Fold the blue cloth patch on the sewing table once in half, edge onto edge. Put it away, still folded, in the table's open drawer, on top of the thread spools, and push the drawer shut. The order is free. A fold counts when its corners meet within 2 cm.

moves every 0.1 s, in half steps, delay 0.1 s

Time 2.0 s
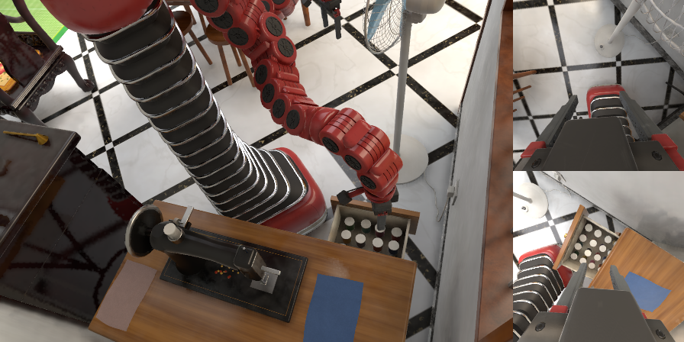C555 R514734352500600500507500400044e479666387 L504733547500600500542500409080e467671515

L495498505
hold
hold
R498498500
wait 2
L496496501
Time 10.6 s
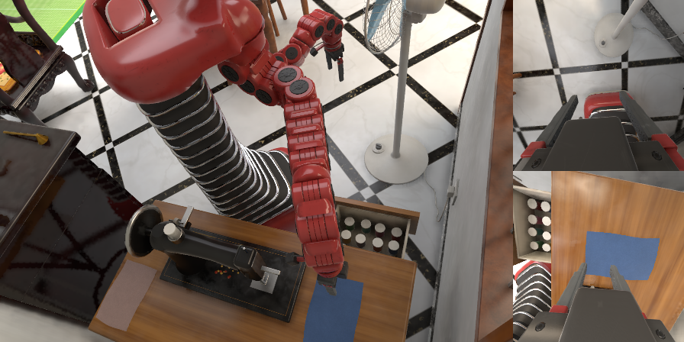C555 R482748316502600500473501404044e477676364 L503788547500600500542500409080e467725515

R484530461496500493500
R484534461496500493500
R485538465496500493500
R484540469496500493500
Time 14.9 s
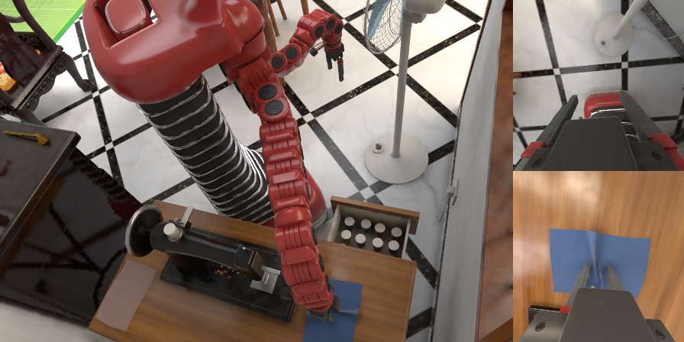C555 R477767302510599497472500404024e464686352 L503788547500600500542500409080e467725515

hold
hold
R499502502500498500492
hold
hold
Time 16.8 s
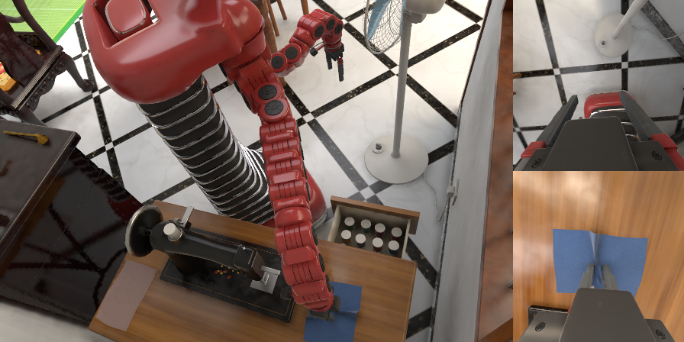C555 R477767302510599497473500404010e464686352 L503788547500600500542500409080e467725515

hold
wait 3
R498502500500500500495
R498502500500500500495
R498502500500500500495
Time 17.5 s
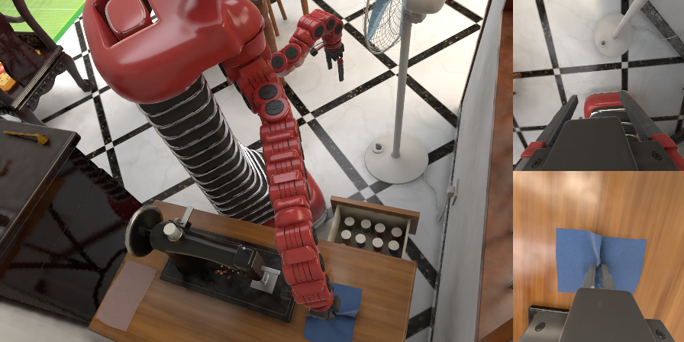C555 R477767302510599497473500404010e464686352 L503788547500600500542500409080e467725515

hold
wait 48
R500500502 L498496500
R500490502e500488500 L498484500e500488500
R500472502e500472500 L498468500e500470500
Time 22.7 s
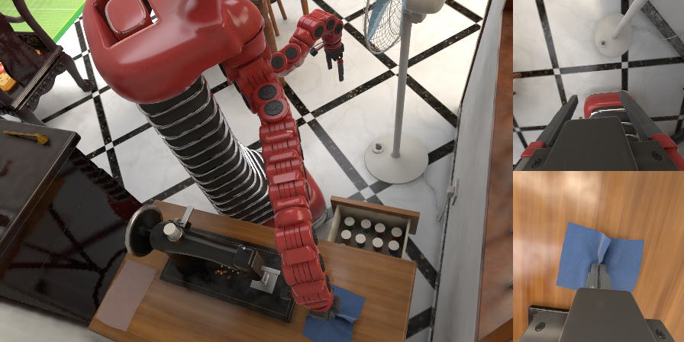C555 R477767302510599497473500404002e464686352 L503788547500600500542500409080e467725515

R499452502e500452500 L498450500e500452500
R496438501e500442500 L498440500e500442500
R497438503e500442500 L499440502e500442500
R499448502e500452500 L498450500e500452500
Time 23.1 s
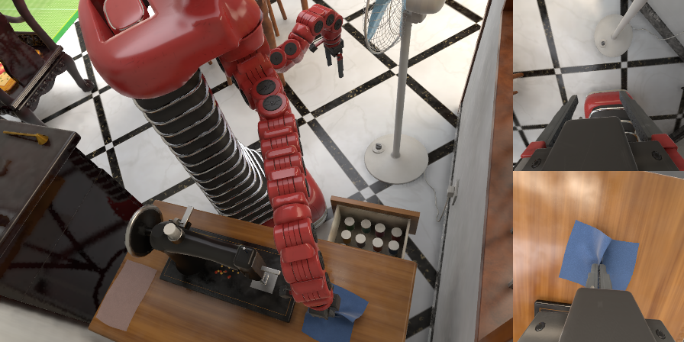C555 R477761302510600497473500404002e464680352 L503781547500600500542500409080e467719515

Le500470500
L498486500
hold
hold
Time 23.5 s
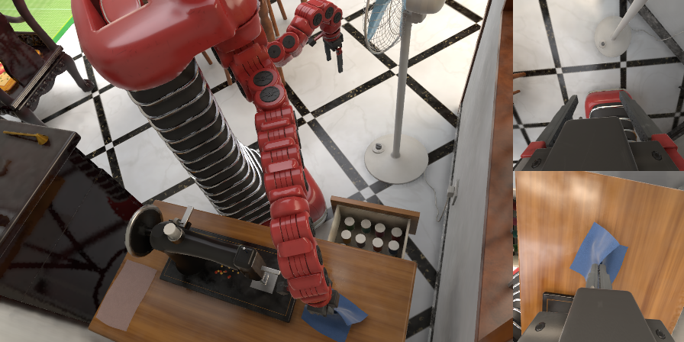C555 R477755302510600497473500404002e464674352 L503776547500600500542500409080e467713516

hold
R498496500
R498492500 L498494500
R498480500e498484499 L498482500e500484500
R498462500e498466499 L498464500e500466500
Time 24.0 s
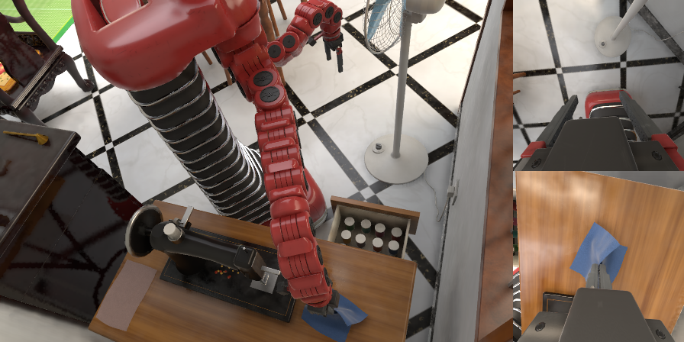C555 R477754302509600497473500404002e464674352 L503775547500600500542500409080e467713515

R499444502e498448500 L498446500e500448500
R497436503e500440500 L498436500e500440500
R497436503e498440500 L498436500e500438500
R497446503e498448499 L498446500e500446500
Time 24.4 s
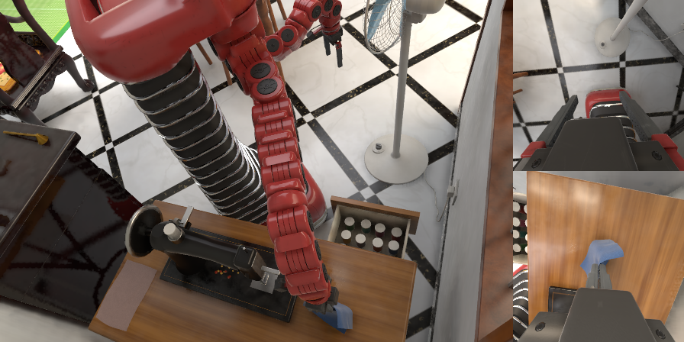C555 R477745302510599497473500404002e464664352 L503766547500600500542500409080e467704515

R499464502 L498466500e500464500
hold
hold
R498496500
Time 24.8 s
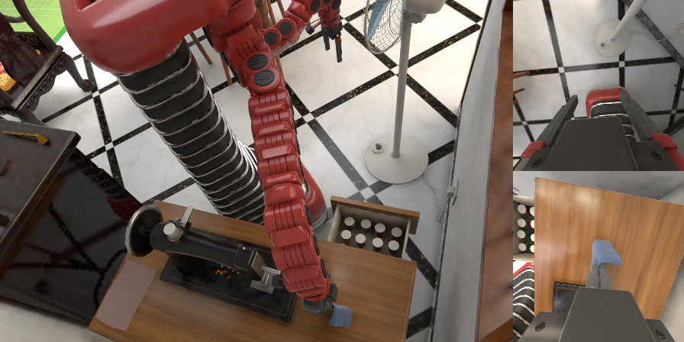C555 R477741302510600497473500404002e464660352 L503762547500600500543500409080e467699516

hold
hold
hold
hold
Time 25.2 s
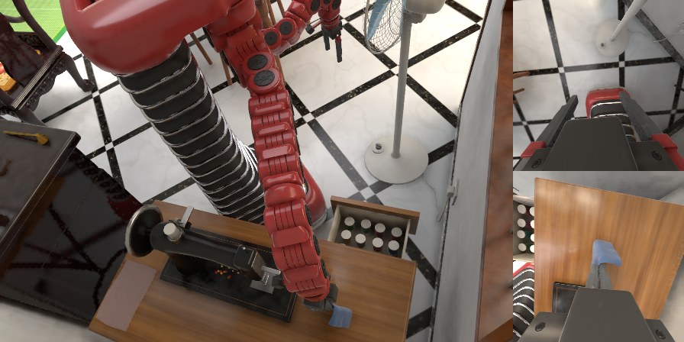C555 R477741302510600497473500404002e464660352 L503762547500600500542500409080e467699515

hold
hold
hold
hold
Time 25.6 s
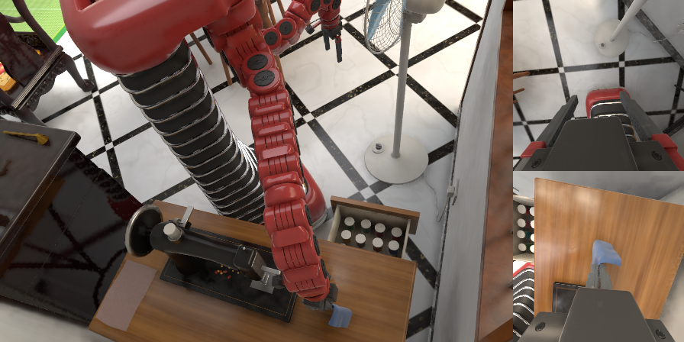C555 R477741302510600497473500404002e464660352 L503762547500600500542500409080e467699515

hold
hold
hold
hold
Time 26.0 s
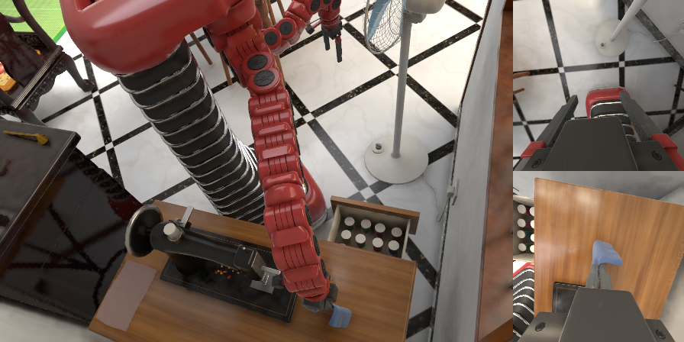C555 R477741302510600497473500404002e464660352 L503762547500600500542500409080e467699515

hold
hold
Re501492496
Re497480495
Re494470491
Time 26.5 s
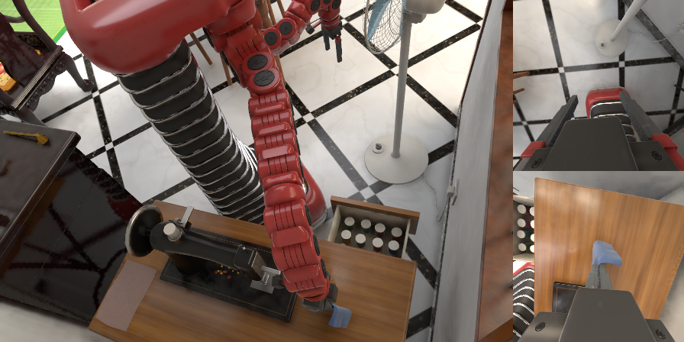C555 R477741302510600497473500404002e464659352 L503762547500600500542500409080e467699515

Re491468488
Re489474488
hold
Re485486491
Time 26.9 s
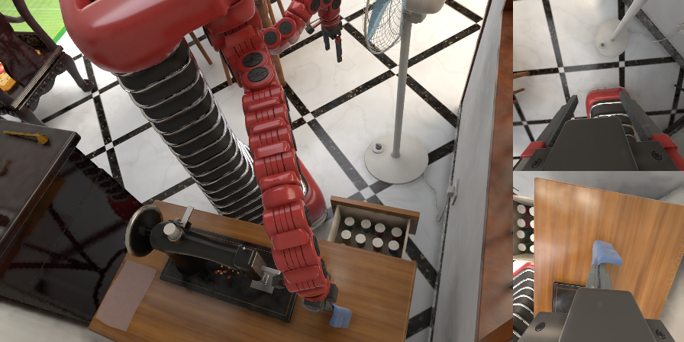C555 R477741302509600497473500404002e463654350 L503762547500600500542500409080e467699516

hold
Re480500495
hold
Re477508497
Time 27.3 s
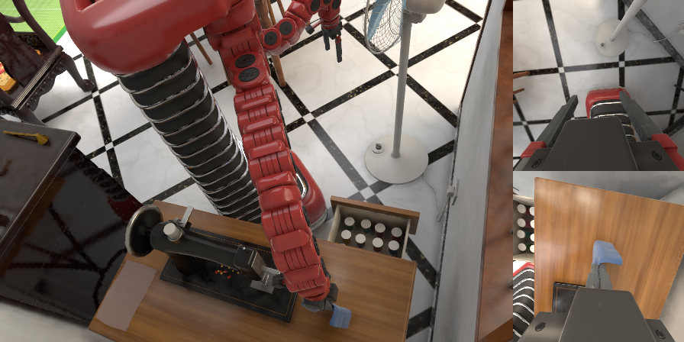C555 R477741302509600497472500404002e460653349 L503762547500600500542500409080e467699515

Re480514501
hold
hold
Re483536504
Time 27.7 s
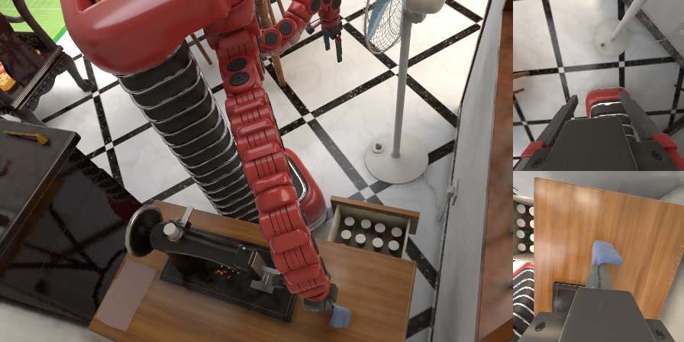C555 R477741302509600497472500404002e458654349 L503762547500600500542500409080e467700515

R498496500e482550509 Le497494503
Re484560510
Re494554510
R499502506500500498500e497554513
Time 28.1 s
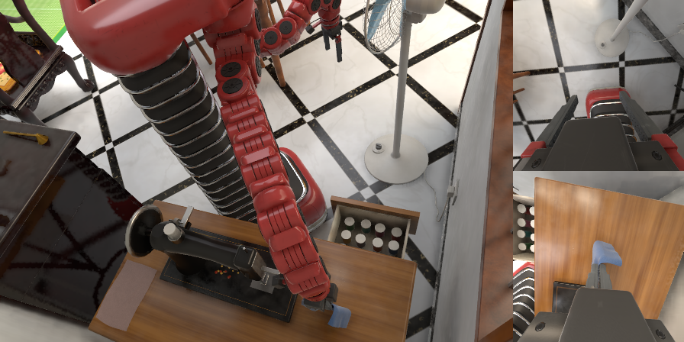C555 R477741302509600497473500404002e456661350 L503762547500600500542500409080e467699515

R498502507496500499500
R499508513494500501500
R501510514492500502500
R507514519491500504500
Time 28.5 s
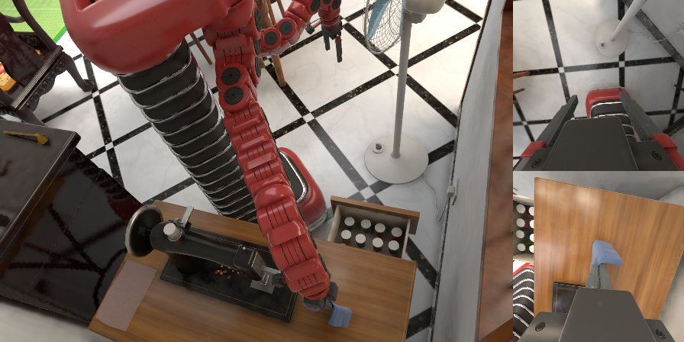C555 R477742303509599495473498404002e456671354 L503762547500600500542500409080e467699515

R507516519489502505500
R508518523487502505500
R508520525485504508500
R509520527483504508500
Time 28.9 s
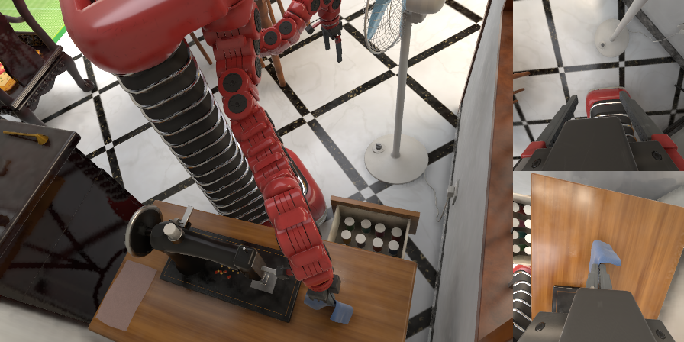C555 R479744306507599488472491404002e461682362 L503762547500600500542500409080e467699515

R509524529484504510500
R510528531482504511500
R509528529480506511500
R508532533478506512500
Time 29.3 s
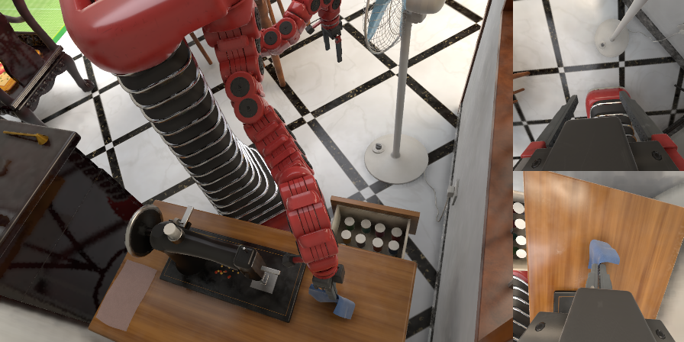C555 R481748310502598479470480407002e469693373 L503762547500600500542500409080e467699515

R508530533478506512500
R509530535477506514500e554558584
R509528535479506513500
R509526537479508513500
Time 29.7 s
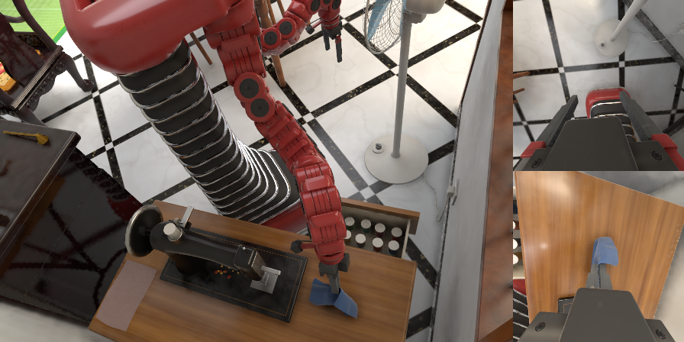C555 R482753315496594467469467411002e477702386 L503762547500600500542500409080e467699515

R511524536479508513500
R512522534479508513500
R512520534479506513500
R512518534481506513500
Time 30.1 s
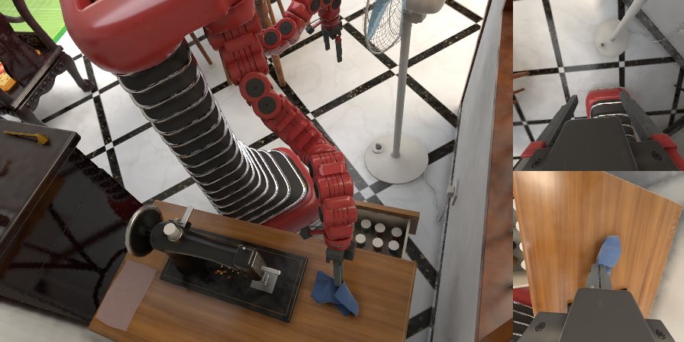C555 R484757321488589457468455417002e483710398 L503762547500600500542500409080e467699515

R512514532480506511500
R510512533482506511500
R508512531484506510500
R509510527486506510500
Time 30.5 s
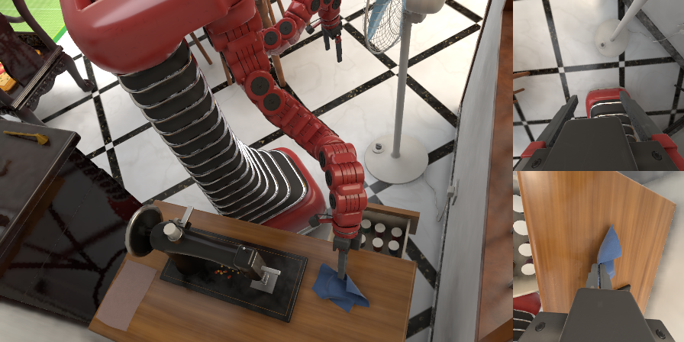C555 R486760326481583448468445423002e485715409 L503762547500600500542500409080e467699515

R510508522487504507500
R507508521489504507500
R505506519489504505500
R501504514
